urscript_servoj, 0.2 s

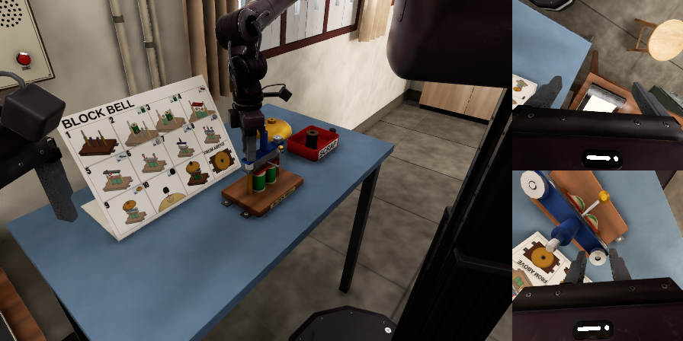R joints 73 30 -101 100 -73 -18 126, 403 -89 972, 0 0 -100, -54 84 0, 36. L joints -32 125 11 100 -60 24 120, 451 441 1157, 0 0 -100, 0 100 0, 110. Torso joints 921. Base. Camera 180 572 1382, 25 -79 -56, -96 -29 0
servoj([1.2737, 0.5156, -1.7627, 1.7380, -1.2742, -0.3106, 2.1979]) # right
rq_move(173) # right
servoj([-0.5532, 2.1750, 0.1973, 1.7462, -1.0445, 0.4222, 2.0932]) # left
rq_move(0) # left
set_torso([0.921])
set_base([0.000, 0.000, 0.0000])

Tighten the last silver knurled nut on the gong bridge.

servoj([1.3318, 0.5024, -1.8347, 1.7482, -1.2316, -0.2731, 1.7119]) # right
servoj([-0.5507, 2.1754, 0.1969, 1.7465, -1.0463, 0.4236, 2.0926]) # left
set_torso([0.920])
set_base([0.000, 0.000, 0.0002])
